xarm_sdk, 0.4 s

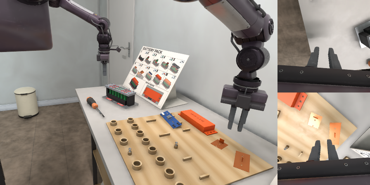R 506 -531 112, -1 1 -100, 37 -93 -1, 16. L 541 268 105, 0 0 -100, -50 -87 0, 23. Base. Camera -64 -695 389, 64 69 -34, 74 -67 5
right.set_servo_cartesian([506.0, -531.1, 111.8, -179.6, 0.2, 21.9])
right.set_gripper_position(126)
left.set_servo_cartesian([541.5, 268.0, 105.4, -179.8, -0.1, -30.0])
left.set_gripper_position(176)
base.move(0.0, 0.0, 0.0)

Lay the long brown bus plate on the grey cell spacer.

right.set_servo_cartesian([507.1, -575.5, 76.8, -180.1, 0.3, 16.7])
left.set_servo_cartesian([541.7, 268.1, 104.9, -179.8, -0.1, -30.0])
base.move(0.0, -0.1, 0.0)
